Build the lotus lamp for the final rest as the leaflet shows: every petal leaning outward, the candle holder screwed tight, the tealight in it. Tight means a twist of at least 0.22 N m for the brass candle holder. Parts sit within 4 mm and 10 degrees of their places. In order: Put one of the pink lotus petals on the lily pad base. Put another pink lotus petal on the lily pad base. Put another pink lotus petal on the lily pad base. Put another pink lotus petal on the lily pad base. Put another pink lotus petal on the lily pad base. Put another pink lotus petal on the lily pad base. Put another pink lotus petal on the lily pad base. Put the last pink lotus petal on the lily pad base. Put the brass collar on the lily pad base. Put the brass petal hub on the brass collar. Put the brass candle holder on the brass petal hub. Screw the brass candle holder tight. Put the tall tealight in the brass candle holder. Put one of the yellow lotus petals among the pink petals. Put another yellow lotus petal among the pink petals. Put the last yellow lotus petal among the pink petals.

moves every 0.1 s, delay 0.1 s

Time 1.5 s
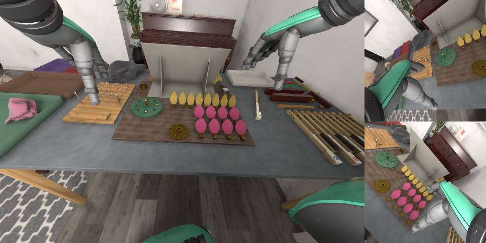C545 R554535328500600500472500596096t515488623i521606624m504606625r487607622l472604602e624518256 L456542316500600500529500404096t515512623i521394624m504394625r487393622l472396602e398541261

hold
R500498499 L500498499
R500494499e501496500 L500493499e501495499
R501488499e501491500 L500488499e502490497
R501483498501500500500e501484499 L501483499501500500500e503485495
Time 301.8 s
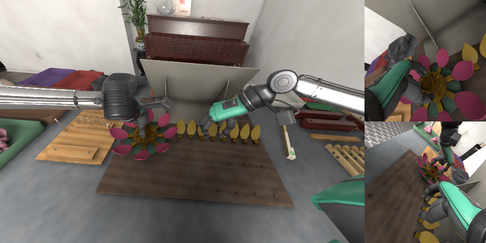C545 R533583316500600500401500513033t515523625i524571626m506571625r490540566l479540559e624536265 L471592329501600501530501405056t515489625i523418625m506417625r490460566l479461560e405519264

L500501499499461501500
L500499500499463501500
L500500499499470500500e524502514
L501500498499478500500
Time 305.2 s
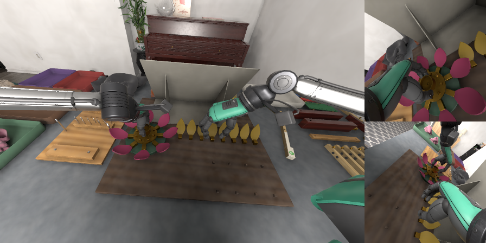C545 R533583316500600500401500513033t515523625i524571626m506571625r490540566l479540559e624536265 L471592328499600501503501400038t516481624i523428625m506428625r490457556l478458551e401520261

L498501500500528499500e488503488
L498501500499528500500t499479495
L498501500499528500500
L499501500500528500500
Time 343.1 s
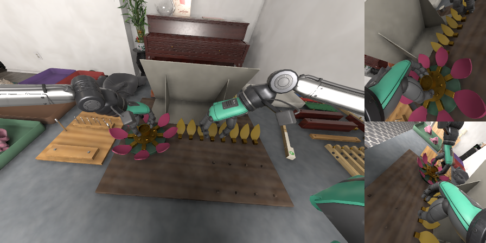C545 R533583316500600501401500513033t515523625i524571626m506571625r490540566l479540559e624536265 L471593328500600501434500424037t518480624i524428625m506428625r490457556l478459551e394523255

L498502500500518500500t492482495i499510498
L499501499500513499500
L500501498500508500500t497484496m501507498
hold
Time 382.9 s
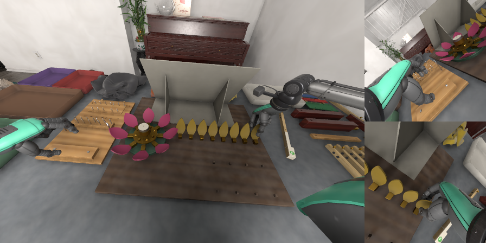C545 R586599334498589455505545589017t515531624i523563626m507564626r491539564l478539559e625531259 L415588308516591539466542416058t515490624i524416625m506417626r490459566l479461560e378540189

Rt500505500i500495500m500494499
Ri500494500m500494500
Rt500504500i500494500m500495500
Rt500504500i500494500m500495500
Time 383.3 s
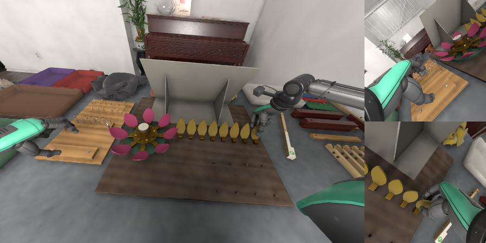C545 R586599334498589455505545589007t515535624i524558626m507558625r490540566l478539559e625531259 L415588308516591539466542416058t515490624i524416625m506417626r490459566l479461560e378540189

Rt500504500i500494500m500494500
Rt500504500i500495499m500495500
Rt500506498i499495498m499497498
Rt502520492i497490496m499492495r500500498l501500498
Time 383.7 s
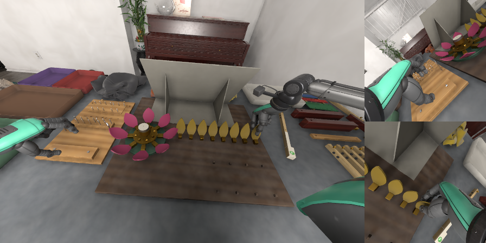C545 R586599334498589455505545589001t515537625i524553626m507553626r490540566l478539559e625531259 L415588308516591539466542416058t515490624i524416625m506417626r490459566l479461560e378540189

Rt504532484i496485493m498487492r500500497
Rt505534481i496483491m498485490l501500497
Ri495481491m499483490r500500497
Rt505533483r500500497l501500498
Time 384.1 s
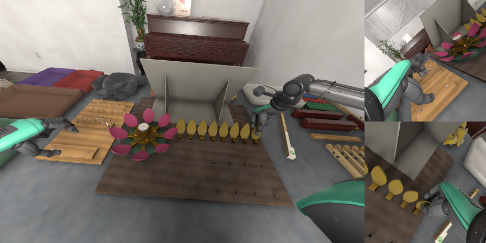C545 R586599334498589455505545589000t516540623i522553626m507553624r490540563l479540556e625531259 L415588308516591539466542416058t515490624i524416625m506417626r490459566l479461560e378540189

Rt504532483m498484491l500500498
Rr500500497l500500498
hold
R500498500r500501497l500501498
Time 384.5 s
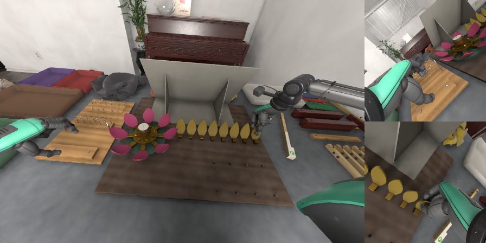C545 R586599334498589455505545589000t516540624i525552626m507553625r490540560l479540554e625531259 L415588308516591539466542416058t515490624i524416625m506417626r490459566l479461560e378540189

R500497500
R500496500
R500495500r500501498l500501498
R500494499
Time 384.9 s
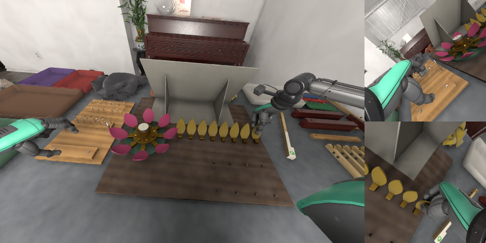C545 R586597334498589455505545589000t516540624i525552626m507553625r490541557l478541552e625531259 L415588308516591539466542416058t515490624i524416625m506417626r490459566l479461560e378540189

R499493499
R499493500r500502499
R500493501
R501494501
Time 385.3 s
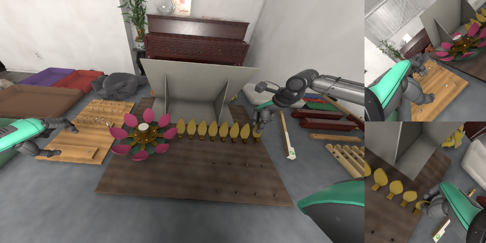C545 R586595334498590455505545589000t516540624i525552626m507553625r490542556l478541551e625530259 L415588308516591539466542416058t515490624i524416625m506417626r490459566l479461560e378540189

R500496500
R500497500
hold
hold
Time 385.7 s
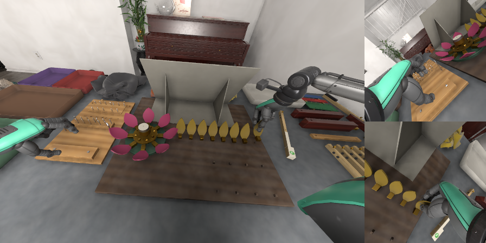C545 R586593335498589455505545589000t516540624i525552626m507553625r490543556l478541551e625530259 L415588308516591539466542416058t515490624i524416625m506417626r490459566l479461560e378540189

hold
R499500494
R498499487
R496498481501499499500
R494497477
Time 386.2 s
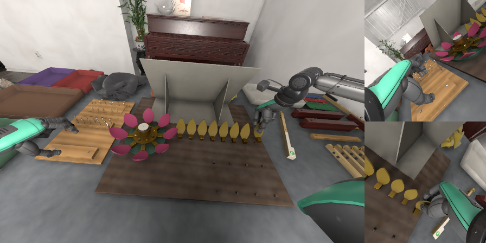C545 R586593332498589455505545589000t516540624i525552626m507553625r490543556l478541551e626529257 L415588308516591539466542416058t515490624i524416625m506417626r490459566l479461560e378540189

R493498475500499499500
R491498477500498499500
R485498482500495500500
R480498487500493500500
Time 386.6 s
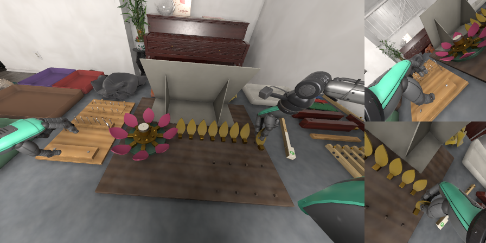C545 R582592321501590457503543590000t516540624i525552626m507553625r490543556l478541551e626522249 L415588308516591539466542416058t515490624i524416625m506417626r490459566l479461560e378540189

R476498491500492500500
R473498494500491500500
R474499495499492501500
R476500496499493501500i494481490m498484491
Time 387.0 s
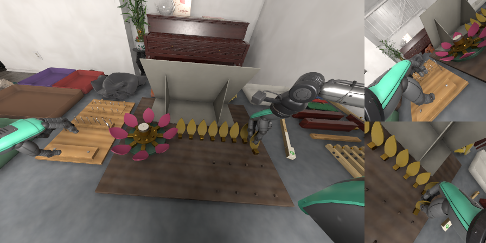C545 R573592318506590457494543590000t516540624i525552626m507553625r490543556l478541551e626524252 L415588308516591539466542416058t515490624i524416625m506417626r490459566l479461560e378540189

R483500496500494500500
R490500497
R496500498500499500500
hold
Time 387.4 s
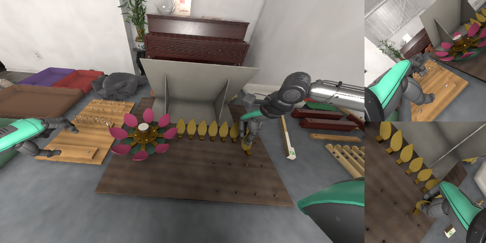C545 R565592316509590458486543589000t515540624i523552626m506553625r490543556l478541551e626527256 L415588308516591539466542416058t515490624i524416625m506417626r490459566l479461560e378540189

hold
hold
R494500499500497500500
R486500499500494500500
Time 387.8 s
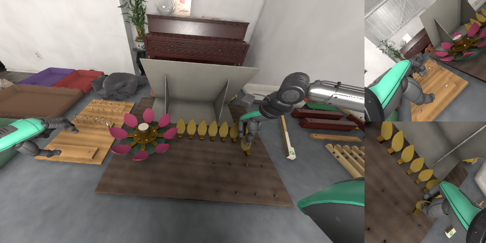C545 R565592316509590458485543589000t515540624i523552626m505553625r490543556l478541551e626527256 L415588308516591539466542416058t515490624i524416625m506417626r490459566l479461560e378540189

R478500499500491501500
R473500499500489501500
R470500499500488501500
R470499499499487501500
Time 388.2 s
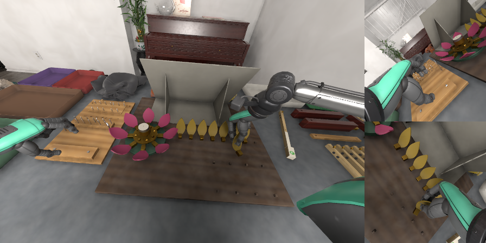C545 R553592316515590460470543585000t515540624i523552626m505553625r490543556l478541551e624536266 L415588308516591539466542416058t515490624i524416625m506417626r490459566l479461560e378540189

R470499499499487501500
R470499499500488500500e485523527
R469498498500488500500e483520527
R469497497500487501500e481520526
